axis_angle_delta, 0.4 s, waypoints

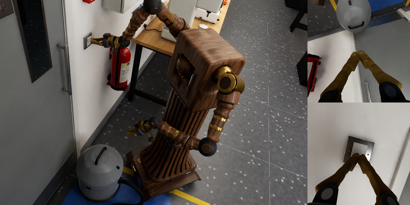R 521 -450 1158, 67 -66 -34, 70 71 0, 0. L 439 63 850, 41 -41 -82, 71 70 0, 0. Camera 863 810 1966, -42 -59 -69, -89 41 18

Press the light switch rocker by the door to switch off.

right position: 1.1 -1.3 0.0; rotation: -0.13 -0.95 0.27 0.1
left position: 0.0 0.0 0.0
